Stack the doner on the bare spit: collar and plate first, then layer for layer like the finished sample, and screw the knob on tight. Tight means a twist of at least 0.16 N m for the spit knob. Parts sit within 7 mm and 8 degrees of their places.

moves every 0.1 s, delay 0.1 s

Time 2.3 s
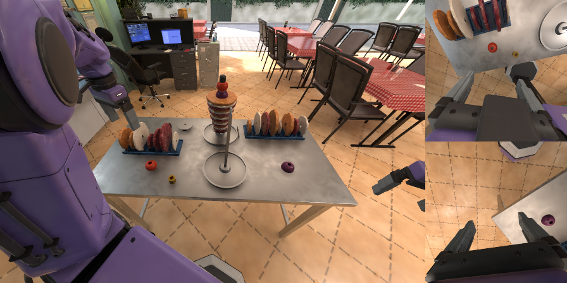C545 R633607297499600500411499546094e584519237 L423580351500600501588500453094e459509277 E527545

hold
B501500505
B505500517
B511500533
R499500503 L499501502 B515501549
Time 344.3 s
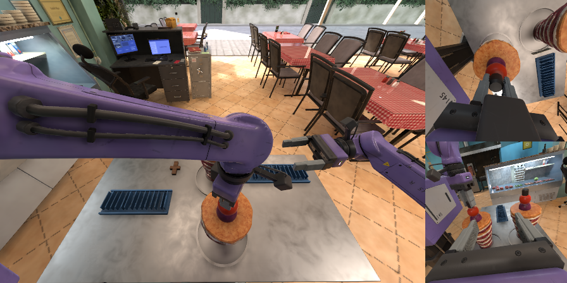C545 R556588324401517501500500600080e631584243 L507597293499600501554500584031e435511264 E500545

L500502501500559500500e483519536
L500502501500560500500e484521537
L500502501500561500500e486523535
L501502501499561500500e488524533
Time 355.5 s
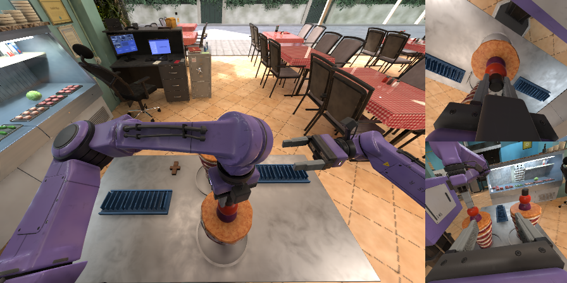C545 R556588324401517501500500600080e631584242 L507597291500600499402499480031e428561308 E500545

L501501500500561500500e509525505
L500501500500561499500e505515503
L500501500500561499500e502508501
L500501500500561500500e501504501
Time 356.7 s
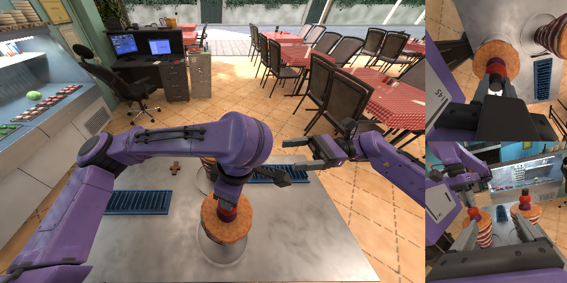C545 R556588324401517501500500600080e631583243 L507597293499600501548500588031e431571310 E500545

hold
hold
hold
L499501501500500500513
hold
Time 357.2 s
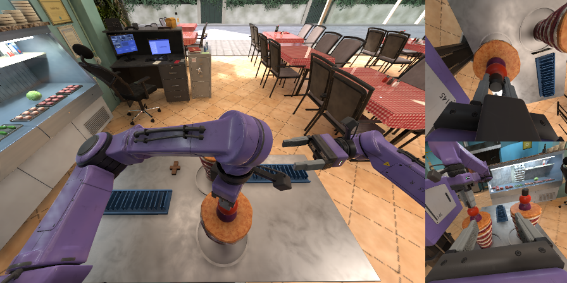C545 R556588324401517500500500600080e631584243 L507597293500600501552500586031e431571310 E500545

hold
hold
L500499499500488500500
L501499499500467500500
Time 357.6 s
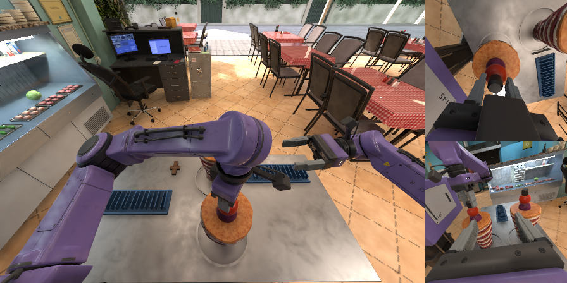C545 R556588324401517500500500600080e631584242 L507597293500600501551500586044e431572310 E500545

L500500500500449500500e492474495
L500500500500441500500e490470494
L499500500500440500500e490469492
L500499500500440500500e491468490
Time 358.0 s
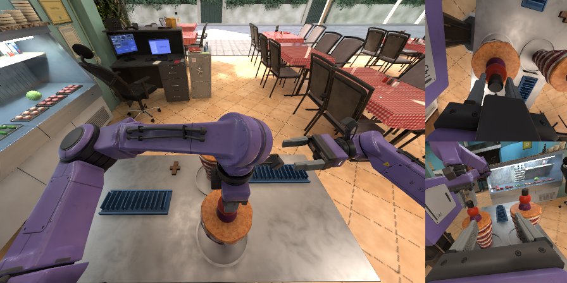C545 R556588324401517500500500600080e631584242 L507598293499600500490500599044e428564309 E500545

L500499500500440500500e492469488
L500499500500440500500e493468487
L500499500500440500500e494468485
L500499500500440500500e495468484
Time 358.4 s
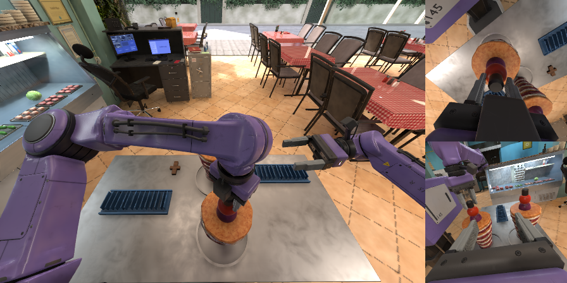C545 R556588324401517500500500600080e631584242 L507597292499600499423499563044e425552304 E500545

L500499499500440499500e496469482
L500499499500440500500e498469481
L500500499500440500500e499469479
L500500500500440500500e501470478
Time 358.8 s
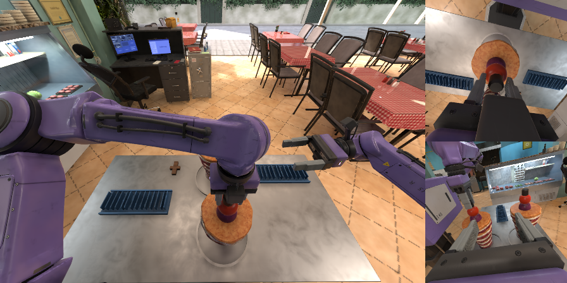C545 R556588324401517500500500600080e631584242 L507597291500600499400500490044e424540298 E500545

L500500500500440500500e502471476
L500499500500440500500e504472475
L500499500500440500500e506473473
L500499500500440500500e507474472
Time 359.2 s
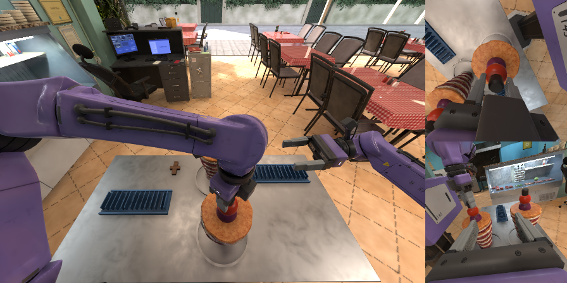C545 R556588324401517500500500600080e631584242 L508597291501600499437500423044e425529289 E500545

L500500500500440500500e509475470
L500500500500440500500e511476469
L499500500500440500500e513478468
L499500500500440500500e512482472
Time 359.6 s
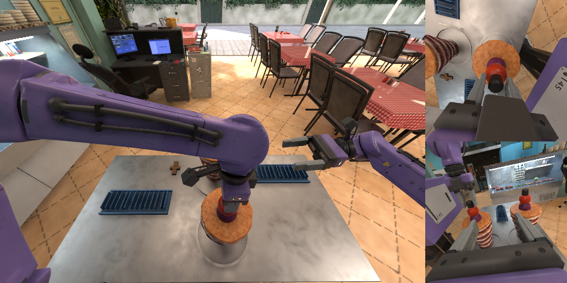C545 R556588324401517500500500600080e631584242 L509597292501600500510500401044e428519278 E500545

L500500500500440500500e506491485
L500500500500440500500e502498496
L500500500500440500500e500500500
L500500500500440500500e500499499
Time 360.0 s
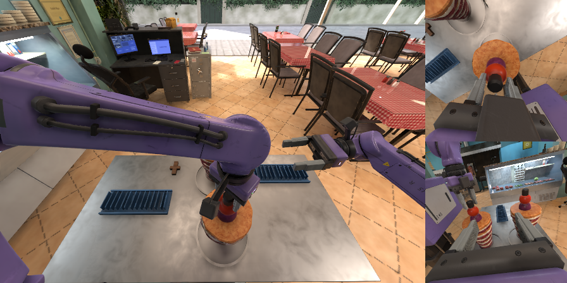C545 R556588324401517500500500600080e631584242 L509597292501600501577500437044e431515271 E500545

L500499500500439500500e500500499
L500499500500439500500e499501501
L500500500500440500500e499500501
L499500500500440500500e500499498
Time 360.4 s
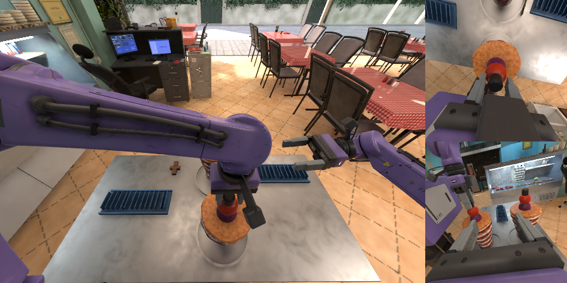C545 R556588324401517500500500600080e631584242 L508597293500600501599500510044e431515271 E500545

L499500500500440500500e506493487
L499499500500440500500e512488475
L500499499500451500500e513488474
L500500499500472500500
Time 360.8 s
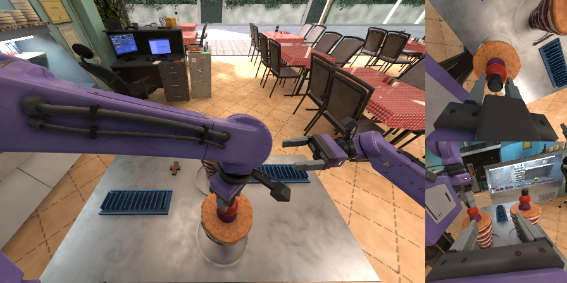C545 R556588324401517500500500600080e631584242 L508597293499600500564500577044e433513266 E500545

L500500500
hold
hold
hold
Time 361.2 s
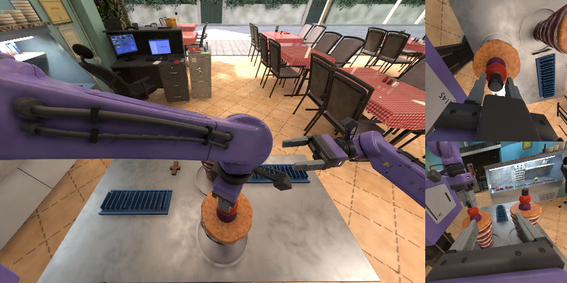C545 R556588324401517500500500600080e631584242 L507597293499600500551500586044e436511263 E500545

L500500499501500500497
hold
L500500500500500500497
hold
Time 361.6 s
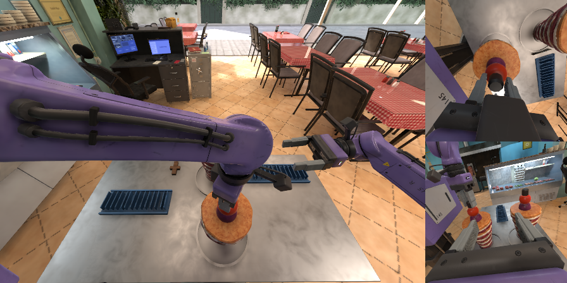C545 R556588324401517500500500600080e631584242 L507597293499600501551500586041e435511262 E500545

L500500500500500500497
hold
L500500499500500500497
hold
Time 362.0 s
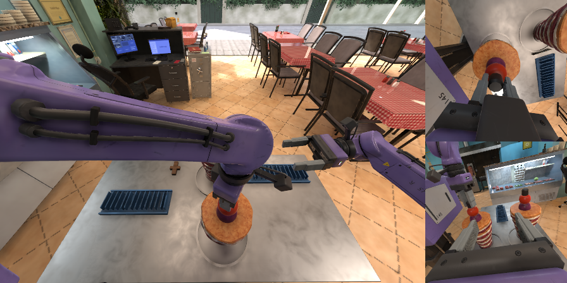C545 R556588324401517500500500600080e631584242 L507597293499600501551500586032e436511262 E500545

L500499500500500500497
hold
L500500500500511500497
L500500500500529500500
L500500500500545500500e485512527
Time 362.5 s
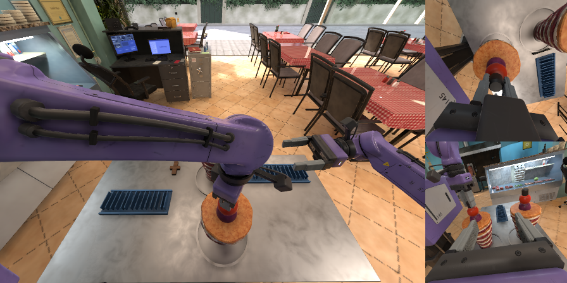C545 R556588324401517500500500600080e631584242 L507597293499600501554500584031e435511263 E500545

L500500501500552500500e483516532
L500500501499554500500e484518533
L500500501499554500500e487519531
L501500501499553500500e488520530
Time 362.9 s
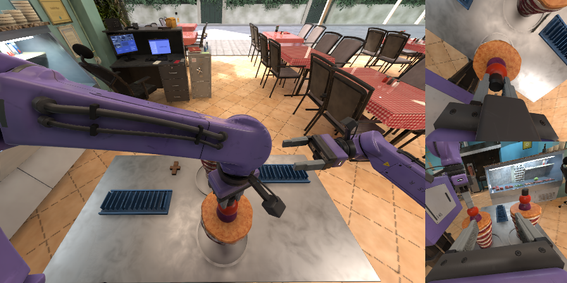C545 R556588324401517501501500600080e631584242 L508597293499600501593500537031e430516273 E500545

L501501501500553500500e490522529
L501501501500553500500e491523527
L501500501500554500500e493524526
L501500501499554500500e494525525
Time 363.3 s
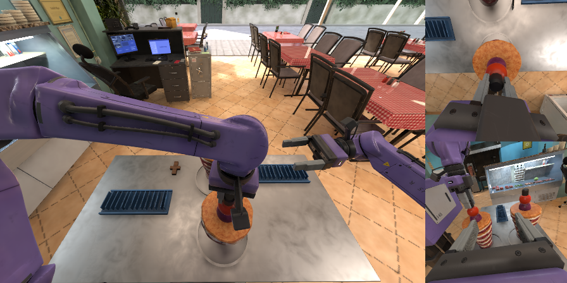C545 R556588324401517501501500600080e631584242 L509597293500600501595500469031e426524284 E500545

L501500501499554500500e495525525
L501500501499543500500e497521519
L501500501500524500500
hold
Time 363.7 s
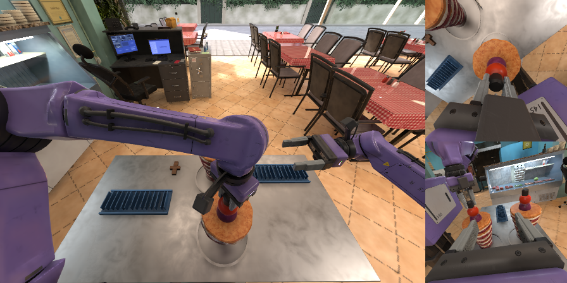C545 R556588324401517501501500600080e631584242 L509597292501600500555500417031e424533293 E500545

hold
hold
L502500500500519500500
L502500500500539500500e500520515
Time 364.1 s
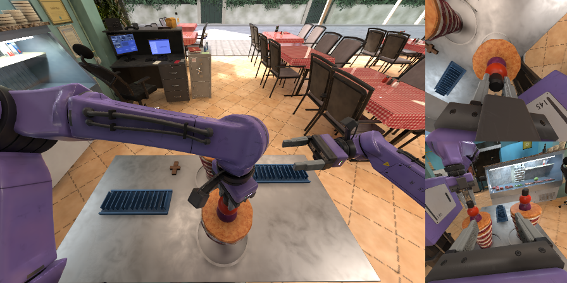C545 R556588324401517501500500600080e631584243 L509597292501600500549500413031e424534294 E500545

L502500501500551500500e500528520
L502500501500553500500e501529519
L502500500500553500500e502528517
L502500500500554500500e503528516
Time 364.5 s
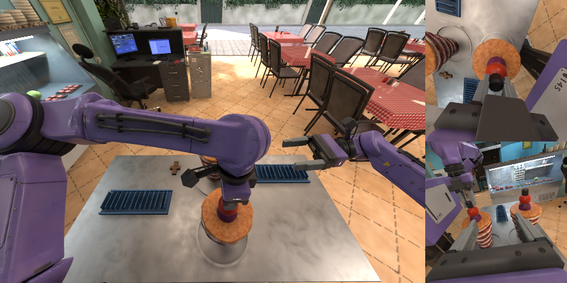C545 R556588324401517501500500600080e631584242 L508597292501600500494500400031e424542299 E500545

L502501500499554500500e504529515
L501501499499554500500e505529514
L501501499500554500500e506530513
L501501499500554500500e507530511
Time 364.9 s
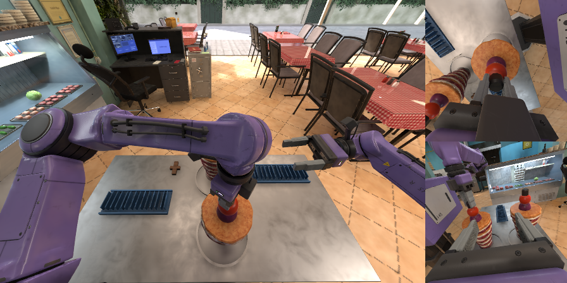C545 R556588324401517501500500600080e631584242 L508597291500600499431500427031e426552305 E500545

L501501499500554500500e508530510
L501501499499550500500e508528508
L501501499499534500500
L501500499499516500500
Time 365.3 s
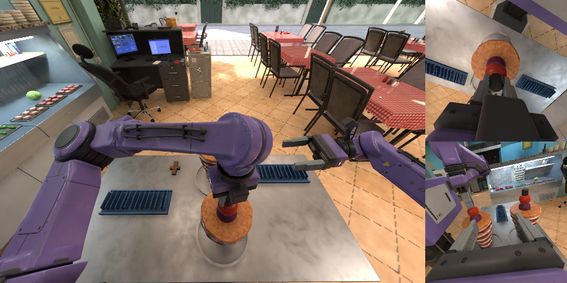C545 R556588324401517501500500600080e631584242 L507597292500600500402500480031e428563308 E500545

hold
hold
L500500499500500500500
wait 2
L500500499500519500500
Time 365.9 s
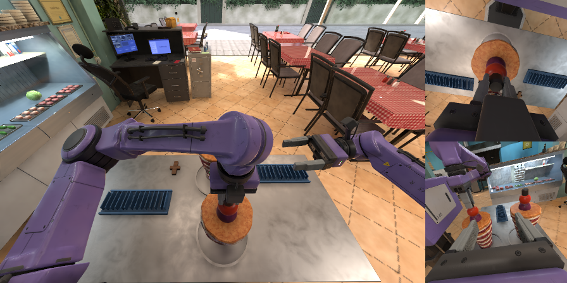C545 R556588324401517500500500600080e631584242 L507597292500600499400500501031e429565309 E500545

L500500499500539500500e508520504
L500500499500552500500e508520504
L500500499500554500500e505513502
L500500499500554500500e501504501
